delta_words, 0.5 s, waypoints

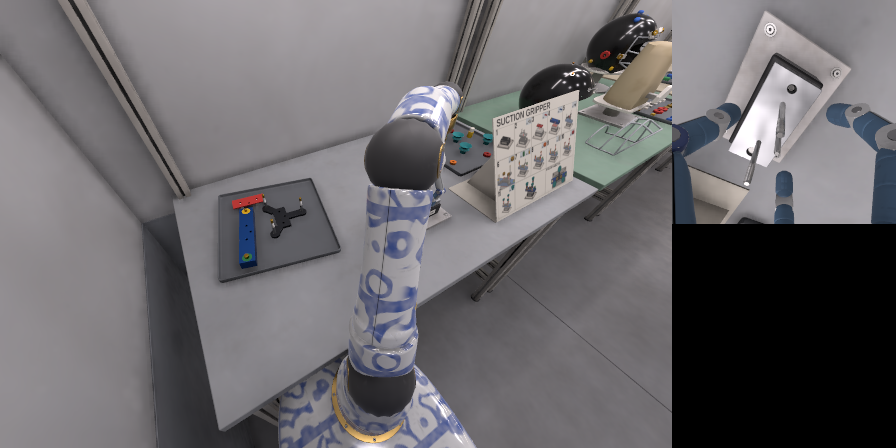R 238 464 561, 2 100 -1, -51 2 86, 85, tips 0 -51 147, 43 25 146, -44 26 147. Base. Head -30 47. Camera 556, 0 73 68, 100 0 0

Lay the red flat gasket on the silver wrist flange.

R left 41 up 54 away 4 tipaway 1 tipleft 1 close 16t500508500i492495500m508495500 B500500500
